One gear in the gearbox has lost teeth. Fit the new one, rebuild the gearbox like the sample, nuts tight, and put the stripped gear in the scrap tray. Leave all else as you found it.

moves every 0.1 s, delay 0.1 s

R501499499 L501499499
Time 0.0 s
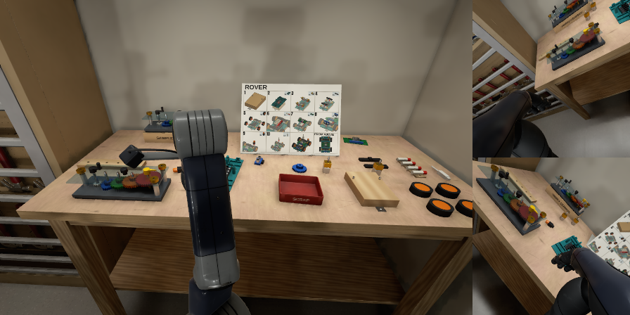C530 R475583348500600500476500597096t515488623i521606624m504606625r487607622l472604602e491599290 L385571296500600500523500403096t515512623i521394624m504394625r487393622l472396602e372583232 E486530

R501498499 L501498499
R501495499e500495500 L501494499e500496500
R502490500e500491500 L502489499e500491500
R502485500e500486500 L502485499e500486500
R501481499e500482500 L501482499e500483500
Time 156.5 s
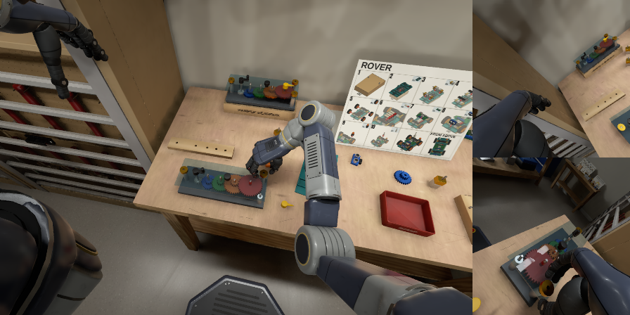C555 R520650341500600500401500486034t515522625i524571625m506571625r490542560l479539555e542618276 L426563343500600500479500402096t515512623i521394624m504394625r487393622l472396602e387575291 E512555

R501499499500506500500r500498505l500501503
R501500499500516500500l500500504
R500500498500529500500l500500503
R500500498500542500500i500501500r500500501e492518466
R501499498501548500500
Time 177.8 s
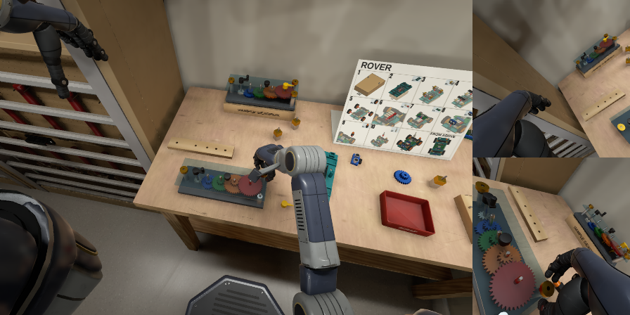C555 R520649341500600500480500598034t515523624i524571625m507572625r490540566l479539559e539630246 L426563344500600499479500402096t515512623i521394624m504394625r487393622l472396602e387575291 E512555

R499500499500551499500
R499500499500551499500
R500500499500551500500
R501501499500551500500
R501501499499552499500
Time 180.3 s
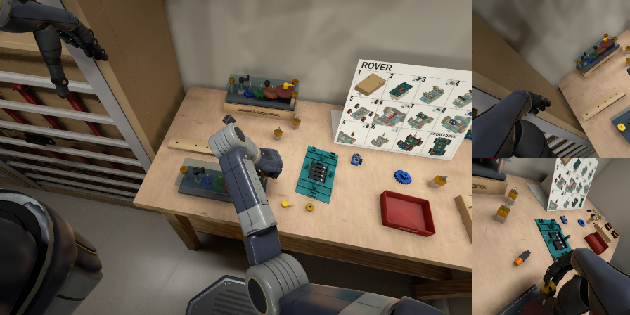C555 R520650341500600500592500540018t516530624i523562625m506563625r490540560l479540555e521621257 L427563343500600500479500402096t515512623i521394624m504394625r487393622l472396602e387574292 E512555

R501499499500459500500t500517494i499494498r500501497l500501498
R501499499500459500500t500519494m500491496l500501498
R502499499501460500500i499494498
R502499499501460500500r499501499l500501499
R502499499500459501500l500501499
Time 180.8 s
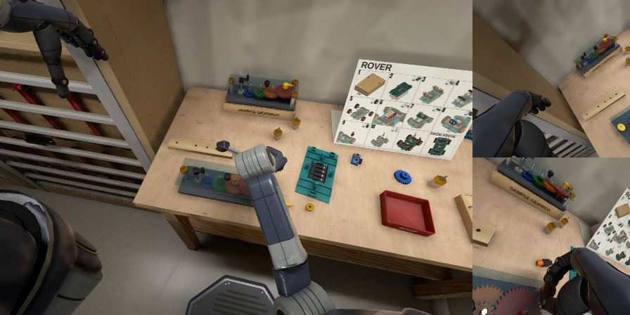C555 R520649341501600500538500593017t516530624i523562624m507563625r491541557l479541552e535629247 L426563344500600500479500402096t515512623i521394624m504394625r487393622l472396602e387574292 E512555

R502499499500459501500
R502499499500459500500r500501499
R502499500500459500500
R502498500500460501500e498496514
R502498500501460501500
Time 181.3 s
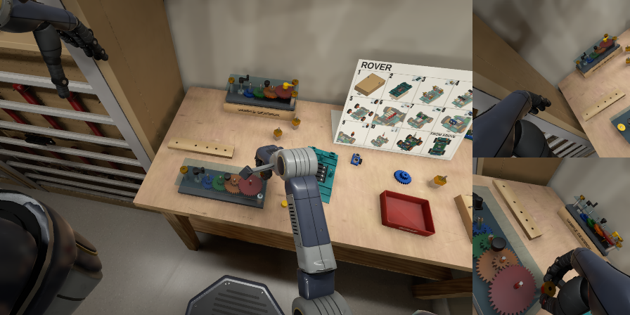C555 R520649341501600499461501592017t516530624i523562624m507563625r490542556l478542551e539629249 L426563344500600500479500402096t515512623i521394624m504394625r487393622l472396602e387575292 E512555

R501498500501459501500
R502498500500459501500
R502499500500459501500
R501499500500459500500
R501498501500459500500
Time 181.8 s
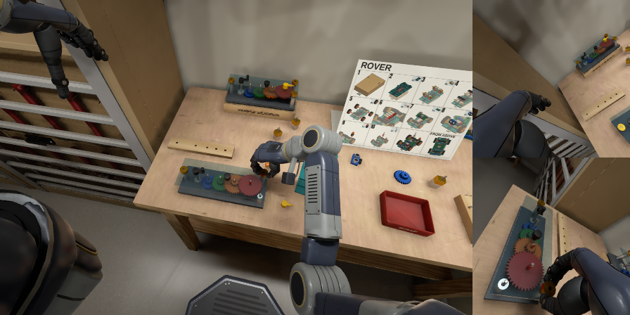C555 R520649341501600500407500538017t516531624i523562624m507563625r490542556l478542551e539624265 L426563344500600500479500402096t515512623i521394624m504394625r487393622l472396602e387575291 E512555

R501498501500464501500
R501498501500472501500t499518494r500501500
R500498500500482500500
R500498500
hold
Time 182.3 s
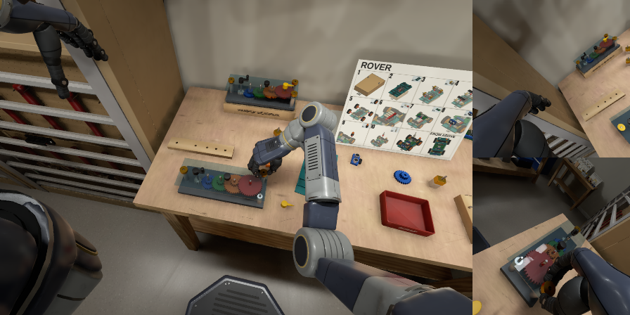C555 R520649341501600500401501486017t516531624i523562624m507563625r490543556l478542551e541618276 L426563344500600500479500402096t515512623i521394624m504394625r487393622l472396602e387575291 E512555

hold
R500497500t498516494
R500496500
R500495500t498515495i499495498m499491496
R500494500e496497503
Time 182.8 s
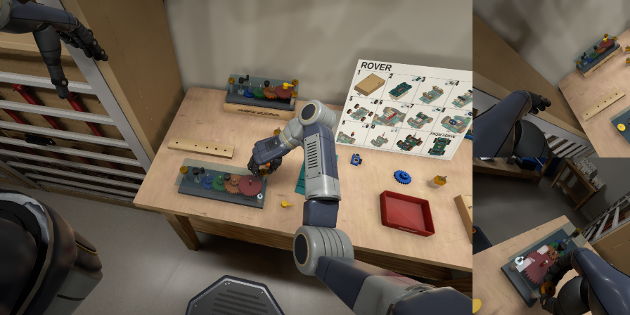C555 R520648341500600500401501486017t515531624i523562624m507563625r490543556l478542551e541618276 L426563343500600500479500402096t515512623i521394624m504394625r487393622l472396602e387575291 E512555

R500493499t499514496i500496499
R500493499499502500500t500511497i500497500m500492497
R501491498499505500500t501508498i500499500m500493497
R503489497500508501500
R510493493501513500500
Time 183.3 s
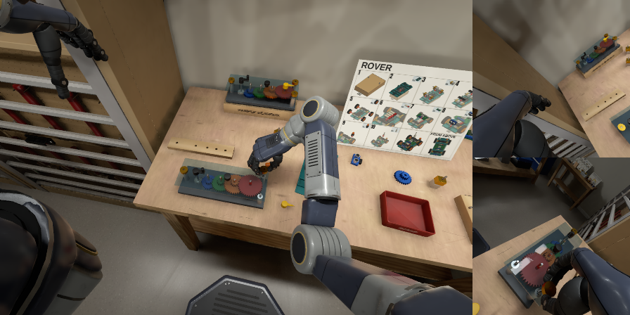C555 R520644340500600500400500494018t514530624i524562625m507564625r490543556l478542551e540618275 L426563343500600499479500402096t515512623i521394624m504394625r487393622l472396602e387575291 E512555

R516498489500517500500
R519500487500518500500t501510497
R519500488500518500500t501512497i499497499m499492497
R519500488500518500500t501513497i499496499
R519501488500518500500t501514496m499491496
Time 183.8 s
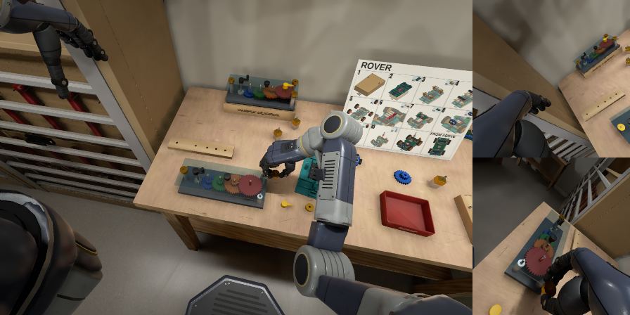C555 R530644335500600500404500528017t514531624i523562624m506564625r490543556l478542551e542625264 L426563343500600500479500402096t515512623i521394624m504394625r487393622l472396602e387575291 E512555

R519501488500518500500t502515496i499494499m500490496
R519501489500518500500
R520503488500518500500t501512497i500496499m500491497
R522506488500518500500t501514496i500495498m500490496
R524509488500517500500t500510498i500497499m500492498
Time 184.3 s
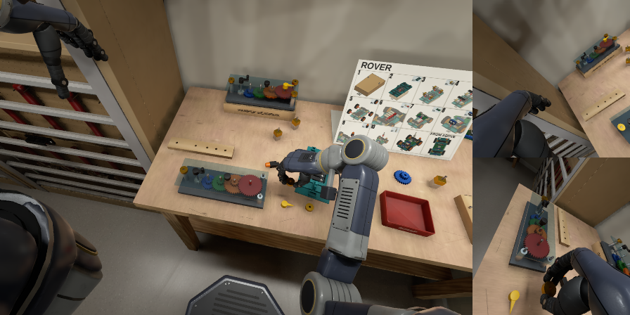C555 R541646329500600500419500559017t514530624i524561625m506564625r490543556l478542551e545630252 L426563344500600499479500402096t515512623i521394624m504394625r487393622l472396602e387575291 E512555

R525510488500518500500m500492497
R524510488500518500500t501510497
R523510488500518500500t501511497
R523510487500518500500
R524510487500518500500
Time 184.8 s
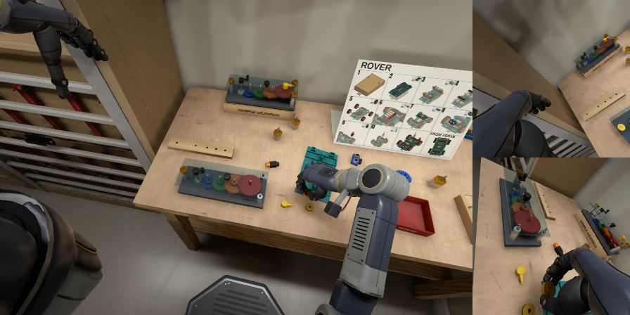C555 R554651323500600500445500583017t515530624i524562625m507563625r490543556l478542551e548632237 L426563344500600499479500402096t515512623i521394624m504394625r487393622l472396602e386575291 E512555

R524511488500518500500
R523511489500518499500
R522510489500517499500
R521511489501516500500
R515514492501512500500
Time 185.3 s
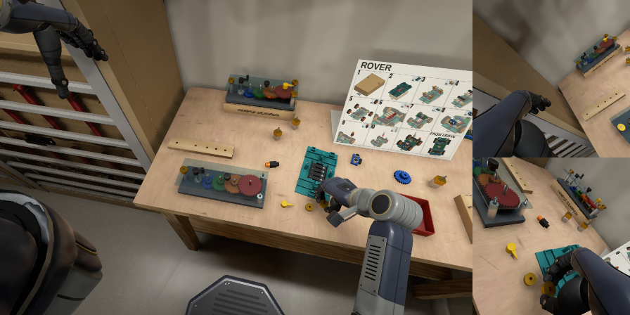C555 R566658317500600500476500597017t515530624i524562625m507563625r490543556l478542551e552632224 L426563344500600499479500402096t515512623i521394624m504394625r487393622l472396602e386575291 E512555

R507517495500508500500
R504518497500505500500
R503515498500504500500
R502510498
R501505498
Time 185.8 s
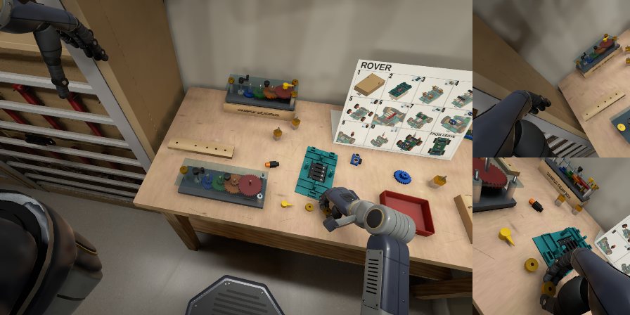C555 R569666316500600500486500599017t515530624i524562625m507563625r490543556l478542551e554631218 L426563344500600499479500402096t515512623i521394624m504394625r487393622l472396602e386575291 E512555

R500503498
R500502499
hold
hold
R501500499t501508498i499498499m500495498
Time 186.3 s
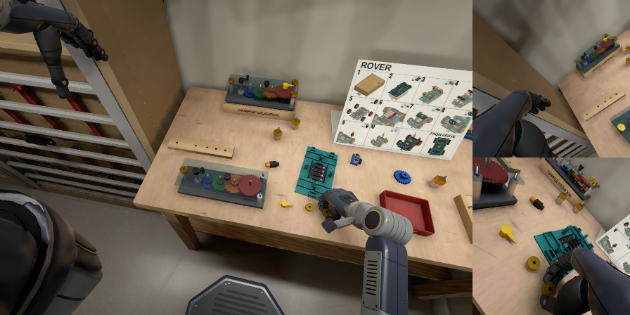C555 R569667316500600500486500599017t515530624i524561625m507563625r490543556l478542551e554631218 L426563344500600500479500402096t515512623i521394624m504394625r487393622l472396602e386575292 E512555

Rt500503500i500499500m500498500
Rt500499500i500501500m500501500
Rt500498500i500502500m500502500
Rt500497500i500504500m500503500
Rt500496500i500505500m500504500
